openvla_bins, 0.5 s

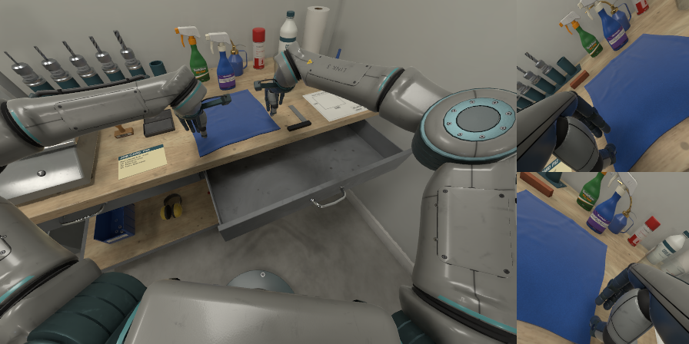R 46 -226 634, 0 59 81, -23 -79 57, 18, tips 16 31 120, 21 63 122, 4 65 122, -12 69 120, -27 70 108. L -179 -130 560, 0 58 81, 41 74 -53, 18, tips 16 -32 120, 21 -63 122, 4 -66 122, -12 -69 120, -28 -70 108. Camera 610, 0 -59 -81

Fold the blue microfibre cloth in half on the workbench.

130 152 155 128 124 123 70 126 116 133 128 138 130 128 134 130 128 128 128 128 128 128 124 153 154 128 124 123 73 127 141 133 128 118 130 128 123 130 128 128 128 128 128 128
